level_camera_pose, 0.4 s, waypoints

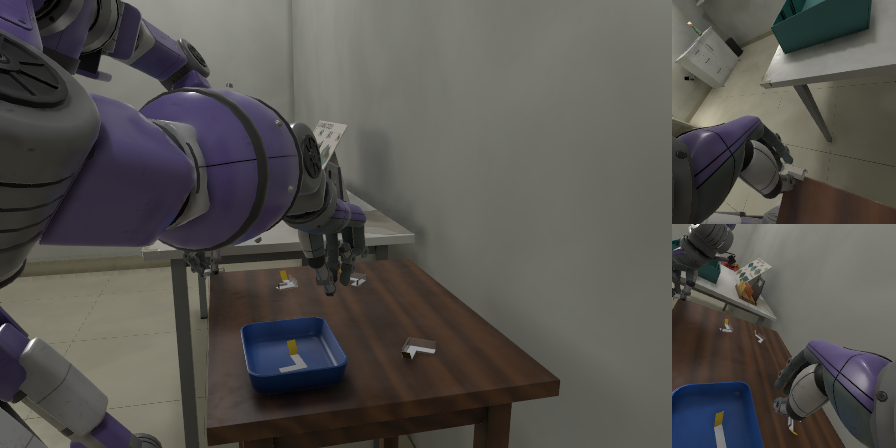R -4 220 628, 11 97 21, 43 -23 87, 11, tips 14 34 124, 24 60 125, 6 60 125, -10 40 66. L -254 321 984, 19 97 -16, 82 -24 -52, 12, tips 15 -33 124, 23 -61 126, 5 -59 125, -11 -44 55. Base. Camera 331, 0 23 97, 100 0 0
R499555407511597521543477587011t500500500i500500500m500500500r500500500 L436580496519597484582476448012t500500500i500500500m500500500r500500500 B500500500

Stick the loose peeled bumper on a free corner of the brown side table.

L440581494519597484582476448000t501487496i498509497m500505498r500501500
